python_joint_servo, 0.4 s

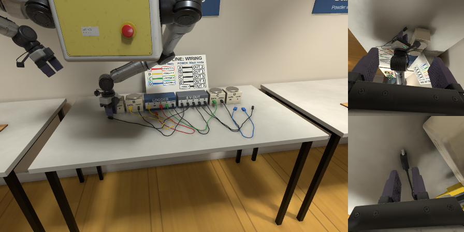R joints 58 -12 -118 85 58 -70 43, 258 159 783, 0 0 -100, 92 -38 0, 24. L joints 39 111 -76 140 105 -38 -66, 223 384 1030, 8 -46 -88, 99 17 0, 94. Torso joints 431. Base. Camera -706 -210 1270, 88 3 -47, 2 -100 -2
right.servo_j([1.011, -0.208, -2.061, 1.481, 1.020, -1.220, 0.749])
right.gripper.move(0.024)
left.servo_j([0.677, 1.936, -1.326, 2.435, 1.824, -0.670, -1.155])
left.gripper.move(0.094)
torso.move(0.431)
base.move(0.000, 0.000, 0.000)

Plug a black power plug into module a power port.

right.servo_j([0.962, -0.214, -2.065, 1.409, 0.994, -1.197, 0.717])
